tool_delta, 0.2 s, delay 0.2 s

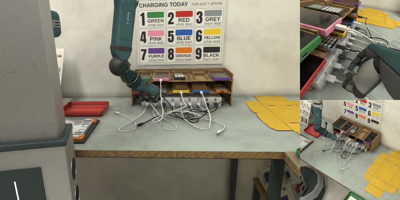R -8 317 1027, -2 84 54, 99 10 -12, 1, tips 16 35 106, 18 57 109, 6 45 62. Base. Camera 1178, -1 29 96, 100 3 0

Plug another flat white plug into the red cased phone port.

R526458491495519494499t503517490i503484489m500500500 B500500500
